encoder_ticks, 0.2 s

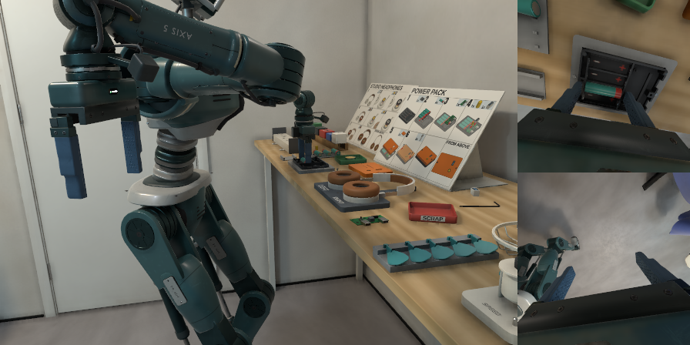R joints 88 18 72 113 84 108 48, 164 -571 1075, 0 0 -100, 0 -100 0, 110. L joints 80 105 -104 129 77 -70 51, 248 430 883, 0 0 -100, 43 -90 0, 76. Torso joints 419. Base. Camera 499 -1011 1200, -28 93 -24, 96 27 -4
3052,2256,2870,3330,3007,3272,2598,110,2953,3244,864,3511,2918,1254,2633,76,419,0,0,2048

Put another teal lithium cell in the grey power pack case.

3052,2257,2870,3330,3008,3272,2598,110,2955,3245,870,3512,2924,1247,2631,76,419,0,0,2048
